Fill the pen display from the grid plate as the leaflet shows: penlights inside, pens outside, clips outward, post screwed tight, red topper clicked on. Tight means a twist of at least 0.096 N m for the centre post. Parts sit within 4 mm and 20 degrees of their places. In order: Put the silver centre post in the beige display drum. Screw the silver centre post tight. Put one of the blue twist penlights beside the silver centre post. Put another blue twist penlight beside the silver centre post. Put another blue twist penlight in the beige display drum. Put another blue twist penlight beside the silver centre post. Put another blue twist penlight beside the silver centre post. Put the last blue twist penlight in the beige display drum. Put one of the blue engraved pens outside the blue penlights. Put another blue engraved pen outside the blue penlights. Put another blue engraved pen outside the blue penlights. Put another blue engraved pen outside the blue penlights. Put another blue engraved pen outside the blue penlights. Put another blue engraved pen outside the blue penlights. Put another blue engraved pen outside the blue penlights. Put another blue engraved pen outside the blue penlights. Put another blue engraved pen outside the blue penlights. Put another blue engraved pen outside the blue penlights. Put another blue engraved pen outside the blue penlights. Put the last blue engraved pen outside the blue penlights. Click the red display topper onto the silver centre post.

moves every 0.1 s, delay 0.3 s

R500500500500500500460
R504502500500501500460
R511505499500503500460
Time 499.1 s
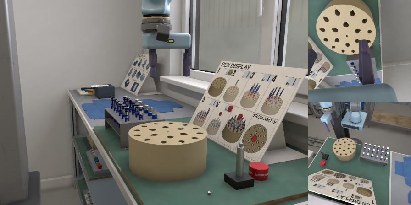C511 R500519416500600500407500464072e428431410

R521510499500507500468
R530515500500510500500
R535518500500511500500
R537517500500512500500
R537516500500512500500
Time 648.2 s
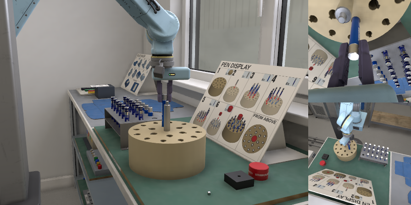C511 R504542457500600501401500489015e445443427

R500505500
R500505500
R500505500
R500506500
R500506500
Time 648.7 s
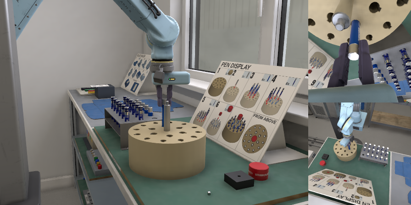C511 R504545457500600501401500489015e446444428

R500506500
R500506500
R500505500
R500505500
R500505500
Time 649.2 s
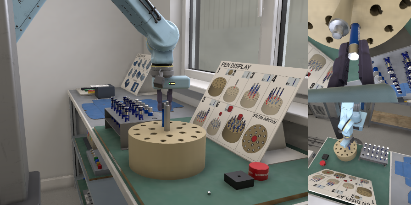C511 R504548457500600501401500489015e448445429

R500506500
R500506500
R500506500
R500505500
R500505500
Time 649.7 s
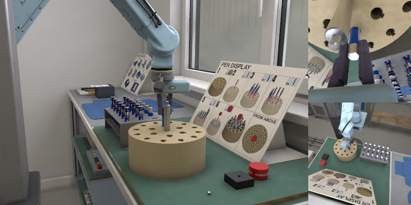C511 R504551457500600501401500489015e449446430

R500505501
R500506501
R500506500
R500500500
hold
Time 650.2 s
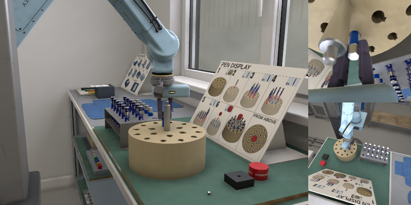C511 R505554457500600501401500489015e451447431

hold
hold
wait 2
R500500500500500500514
R500500500500500500509
hold
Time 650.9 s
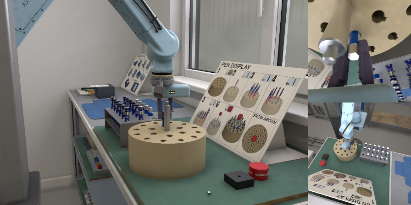C511 R505554457500600501401500489015e451447431

hold
hold
hold
hold
hold
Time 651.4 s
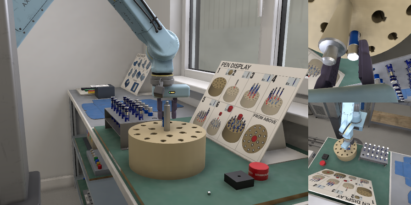C511 R505554457500600501401500489029e451447431

hold
R498499500
hold
hold
hold
R499493499
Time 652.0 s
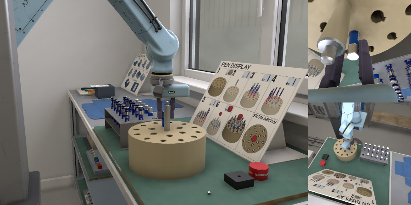C511 R504554457500600501401500489024e450447431

R499484500500501500500
R499475504500504500500
R498472510500508500500
R497480516500512500500
R497494520500516500500
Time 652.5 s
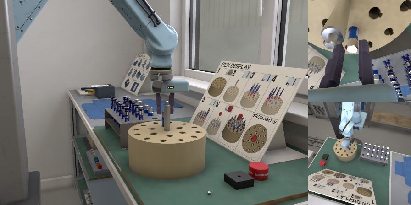C511 R504549457500600501400500490024e448446430

R497501522500518501500
R496501522500518501500
R495501523500519500500
R496501523499518500500
R495500522499518500500
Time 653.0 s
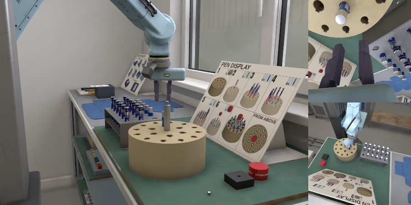C511 R502543466500600501401500514024e443444434

R495501522500518500500
R495501521500518500500
R495501522500519500500
R495501523500519500500
R495500522500518500500
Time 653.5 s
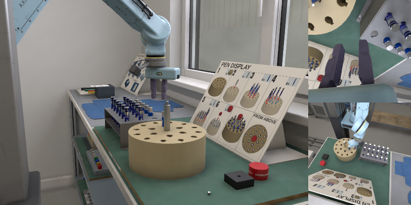C511 R500543479500600501413500550024e441448443

R495501522500518500500
R495501522500518500500
R495501523500518500500
R495503522500518500500
R495510521500517500500
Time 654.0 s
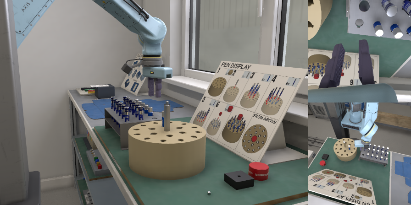C511 R497543491500600500436500577024e437452452

R496518518500515500500
R498521512500509500500
R500517505501504500500
R500510501
hold
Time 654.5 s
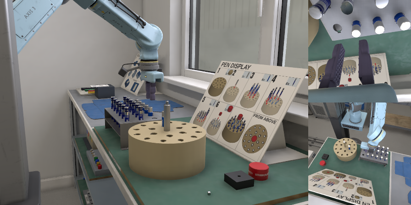C511 R495549502500600500463500593024e435459461

hold
hold
R500502499
R500505499
R500509499
R500512499499499500500
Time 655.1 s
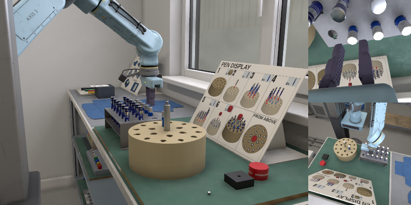C511 R495552503500600501464500593024e436461463

R500513499
R500512500
R500510499
R501507498
hold
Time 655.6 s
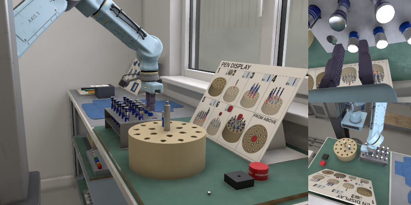C511 R495557502500600500463500593024e437463464

hold
R500500500
hold
R500500500500500501486
hold
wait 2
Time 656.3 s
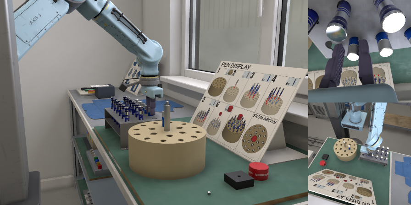C511 R495561502500600500463500593024e437464465

hold
R500500500500500500495
R500500500500500500504
hold
hold
hold
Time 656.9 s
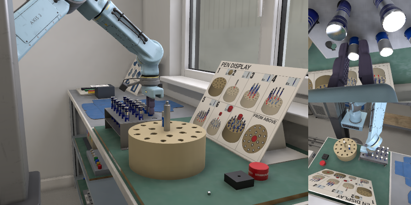C511 R495561502500600500463500593015e438464465

hold
R500492500
R500483500
R500470500
R500462500
R500456500
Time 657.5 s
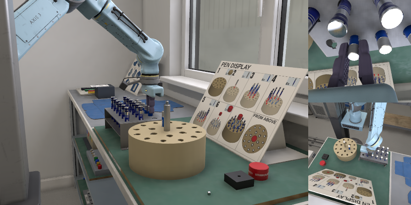C511 R495558502499600500463500593015e438464465

R500456499
R500458498500498500500
R500459496500494500500
R500463490500487500500
R500471484500480500500
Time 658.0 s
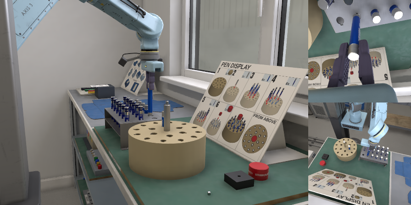C511 R495537502500600500463500593015e434456459

R501482480500475500500
R501493479500474500500
R501500479500474500500
R501500479500474500500
R501500479500474500500
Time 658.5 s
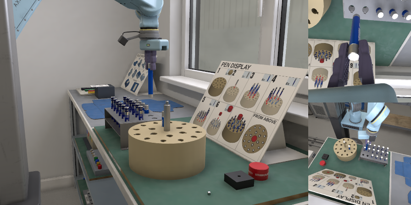C511 R495521494500600500435500576015e432447449

R501500479499473500500
R501499479499473500500
R501499480500474500500
R501500480500474500500
R501500479500474500500
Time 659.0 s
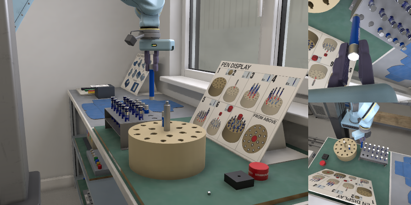C511 R495522483500600499406500535015e433442439

R501500479500474500500
R501500479500474500500
R501500480500473500500
R501500480500473501500
R501500479500474501500
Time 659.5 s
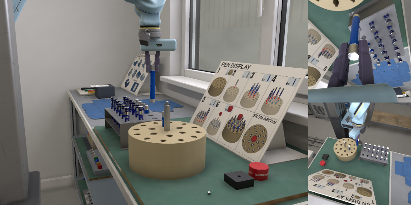C511 R496522471500600499401500486015e434439430

R501500480500474500500
R501499479500474500500
R500500479500474500500
R500500479500474500500
R501503480500474500500
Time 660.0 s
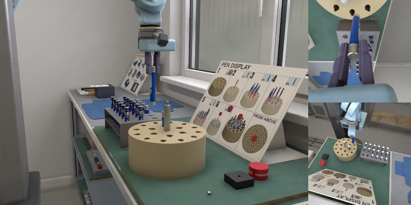C511 R496522460500600499420500440015e434436423

R501516483500478501500
R501527487500483501500
R501527493500490500500
R500520497
R500511500
